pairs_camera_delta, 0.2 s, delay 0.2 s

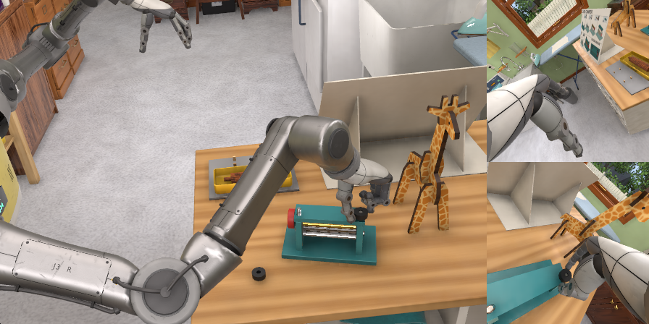R 227 95 996, 7 84 54, 87 -32 38, 19, tips 15 26 134, 17 75 136, 6 47 80, -11 44 72. L -214 -316 1402, 8 83 55, -98 16 -10, 104, tips 9 10 133, 25 -112 135, 6 -113 135, -11 -113 131. Camera 758, -8 -83 -55

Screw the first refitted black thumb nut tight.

R: position x=+0 y=-1 z=+1 rotation rx=+0.5 ry=+6.4 rz=+4.4 thumb thumb_x=+0 thumb_y=+0 thumb_z=+0 index index_x=+1 index_y=-1 index_z=+0 middle middle_x=+0 middle_y=+0 middle_z=+0 ring ring_x=+0 ring_y=-1 ring_z=-1 | L: position x=+0 y=+0 z=+0
